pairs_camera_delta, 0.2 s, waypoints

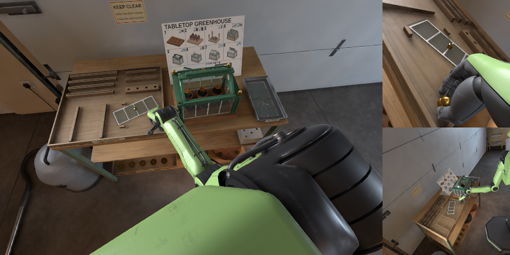R -163 -9 843, 0 49 87, -61 -69 38, 20, tips 15 30 124, 24 65 125, 7 65 126, -10 40 66. Base. Camera 756, 0 -49 -87

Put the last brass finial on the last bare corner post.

position x=+0 y=+0 z=+0 grip=-10 thumb thumb_x=+0 thumb_y=+4 thumb_z=+0 index index_x=+0 index_y=-5 index_z=+0 middle middle_x=+0 middle_y=-6 middle_z=+0 ring ring_x=+0 ring_y=+0 ring_z=+0 | base forward=+0 left=+0 turn_left=+0.0
